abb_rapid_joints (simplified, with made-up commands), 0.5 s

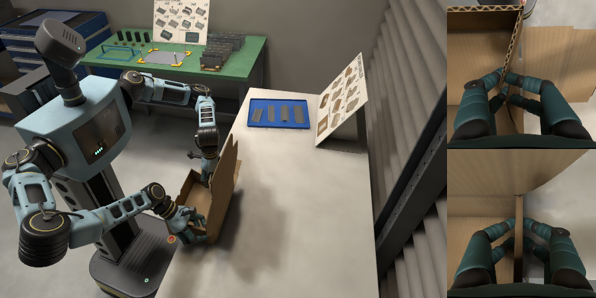R joints 98 36 -123 120 -145 60 9, 503 -95 838, 64 9 -76, 14 -99 0, 5, tips 19 -13 129, 19 9 129, -19 8 129, -19 -17 129. L joints 58 41 -67 109 -112 98 157, 433 143 837, -1 0 -100, -10 100 0, 0, tips 19 -17 115, 19 -31 134, -19 -26 134, -19 -11 113. Torso joints 645. Base. Camera 816 -522 1687, -33 66 -67, 92 40 -6
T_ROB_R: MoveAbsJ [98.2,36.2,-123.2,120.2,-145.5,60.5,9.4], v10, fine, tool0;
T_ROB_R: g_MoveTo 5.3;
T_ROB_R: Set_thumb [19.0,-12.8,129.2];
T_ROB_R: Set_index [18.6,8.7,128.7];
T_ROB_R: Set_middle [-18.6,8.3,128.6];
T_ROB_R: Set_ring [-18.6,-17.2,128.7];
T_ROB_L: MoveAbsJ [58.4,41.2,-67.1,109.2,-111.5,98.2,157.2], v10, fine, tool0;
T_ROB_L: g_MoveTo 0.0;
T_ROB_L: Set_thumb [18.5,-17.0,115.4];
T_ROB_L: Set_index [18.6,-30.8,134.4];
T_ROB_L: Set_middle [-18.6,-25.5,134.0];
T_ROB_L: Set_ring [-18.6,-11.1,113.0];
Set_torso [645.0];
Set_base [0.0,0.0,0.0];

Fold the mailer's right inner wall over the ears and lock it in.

T_ROB_R: MoveAbsJ [97.3,35.8,-123.5,119.3,-146.2,60.0,9.7], v10, fine, tool0;
T_ROB_R: g_MoveTo 0.0;
T_ROB_R: Set_thumb [19.0,-9.2,128.2];
T_ROB_R: Set_index [18.6,4.8,127.6];
T_ROB_R: Set_middle [-18.6,4.9,127.4];
T_ROB_R: Set_ring [-18.6,-16.4,128.7];
T_ROB_L: MoveAbsJ [58.7,40.6,-67.6,108.6,-111.8,99.0,157.2], v10, fine, tool0;
T_ROB_L: Set_thumb [18.9,-26.4,105.6];
T_ROB_L: Set_index [18.6,-6.9,129.6];
T_ROB_L: Set_middle [-18.6,-5.9,129.1];
T_ROB_L: Set_ring [-18.6,-20.6,104.1];
Set_base [0.0,-0.1,0.0];
